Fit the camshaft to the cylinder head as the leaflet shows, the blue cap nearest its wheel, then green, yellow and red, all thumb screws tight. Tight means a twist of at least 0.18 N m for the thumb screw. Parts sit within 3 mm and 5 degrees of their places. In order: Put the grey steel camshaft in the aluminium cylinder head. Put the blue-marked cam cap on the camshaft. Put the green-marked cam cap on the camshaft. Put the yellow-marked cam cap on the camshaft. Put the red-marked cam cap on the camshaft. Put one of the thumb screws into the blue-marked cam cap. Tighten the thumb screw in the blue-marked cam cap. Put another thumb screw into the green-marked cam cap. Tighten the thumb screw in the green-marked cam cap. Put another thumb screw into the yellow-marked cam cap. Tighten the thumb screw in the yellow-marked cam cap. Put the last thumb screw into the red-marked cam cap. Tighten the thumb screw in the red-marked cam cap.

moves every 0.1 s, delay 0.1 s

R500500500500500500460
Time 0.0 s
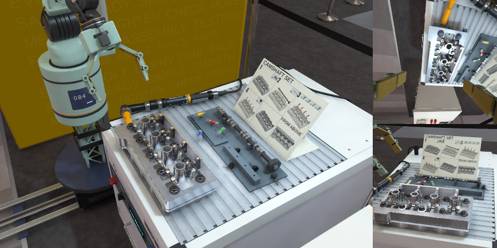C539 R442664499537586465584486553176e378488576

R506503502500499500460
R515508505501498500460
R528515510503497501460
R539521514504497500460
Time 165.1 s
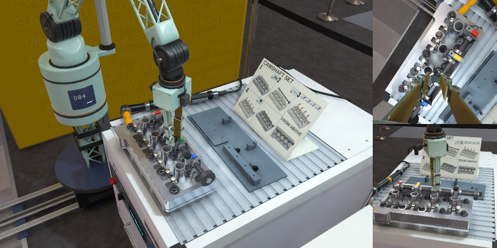C539 R488702480500600500556500583036e434526533

R522479501498494497500
R543492500498489497497
R556503500499484498500
R558507500499482498500
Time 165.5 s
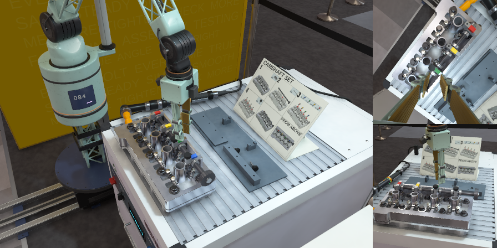C539 R496695479504600498549500587036e434524537

R559511499500481497500
R559512499500481496500
R559511500499482495500
R559512500499482494500
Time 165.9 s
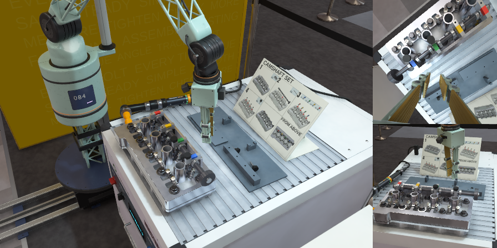C539 R522699479506600499522499598033e447534536

R559513500498482494500
R559514499498482494500
R558516499498482494500
R556520499499482494500
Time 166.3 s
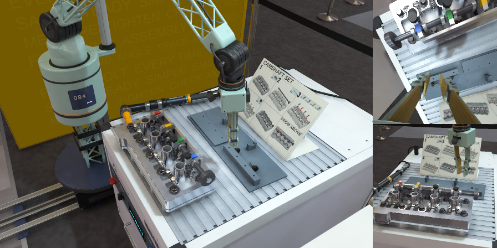C539 R543703479510599500500500600033e459547534

R551530499499483494500
R544538500499484495500
R531543500500487496500
R519542499501491497500
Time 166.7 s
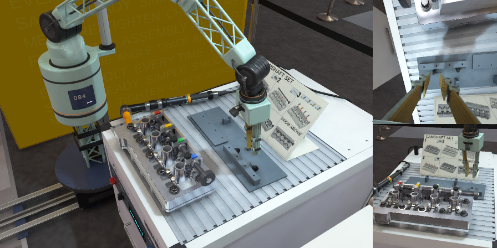C539 R565716479514599503473501596033e471564532

R509534499
R503524500500499498500
R500511500
hold
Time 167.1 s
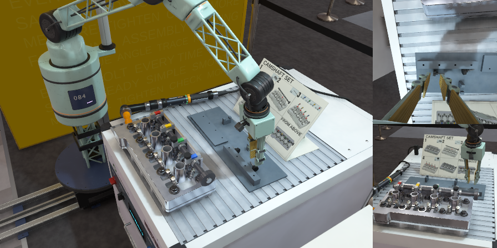C539 R569728479514599505468499595033e477577528

hold
R500500500
R500502500500500500493
R500507500
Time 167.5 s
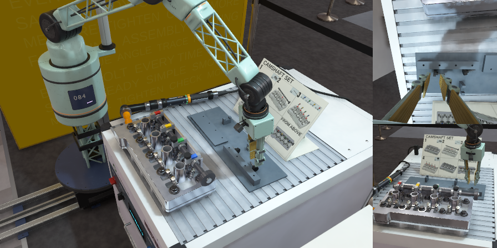C539 R569729478515599505468500595033e476576528

R501512500500501500500
R501517500
R501517500500501500500
R501515500
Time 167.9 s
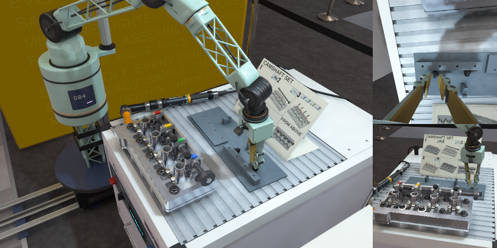C539 R569734478515599505469500595026e478579528

R501510500
R500505501
hold
hold
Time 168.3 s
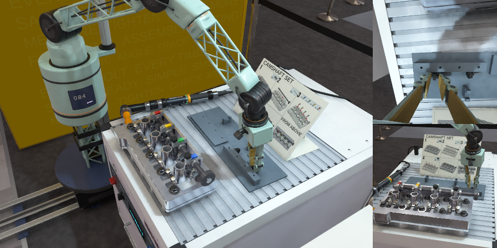C539 R569737479515599505469500595026e479582527

R500499499500500500474
hold
hold
hold
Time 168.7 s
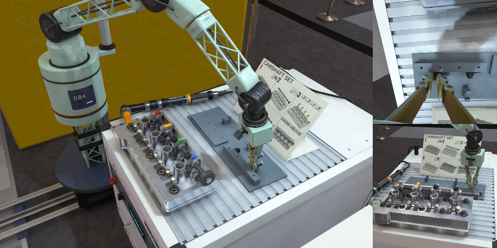C539 R569737478515599505469500595010e479582527

hold
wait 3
R501489502500500499500
R502478506499501499500
R498470521500505502500
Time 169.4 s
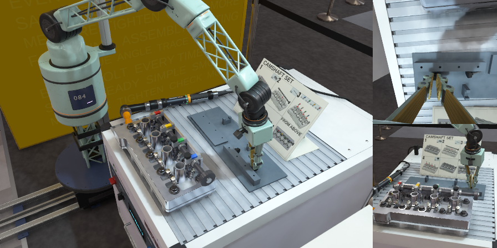C539 R569735479516599505469500595010e478581527

R493473538501509507500
R489482551501511510500
R486490556500512512500
R485499558500512513500
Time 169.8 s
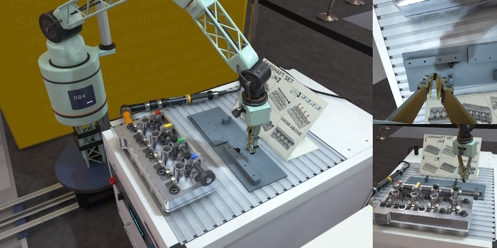C539 R566725494510599503482498598010e478569537

R485504558500512514500
R485508556499511514500
R486516551498510513500
R490523538499508510500
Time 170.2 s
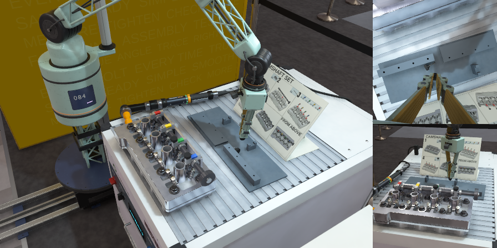C539 R561726515496600502497498600010e483565551

R494526524499506508500
R497523511
R499516504501501502500
R500508500
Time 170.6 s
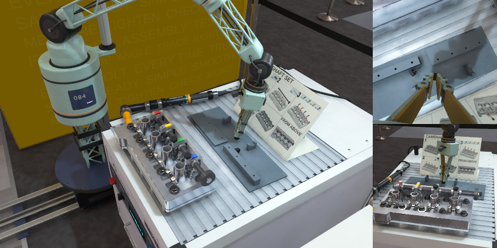C539 R558736526484599500506501600010e490572558

hold
hold
hold
R500501500500500500516
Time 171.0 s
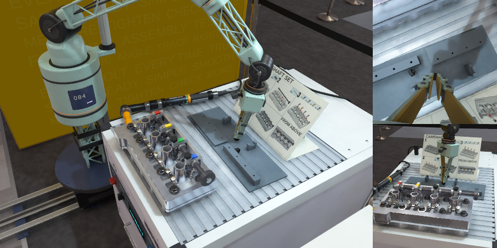C539 R558737526485599501506500600010e490574557

hold
hold
hold
hold
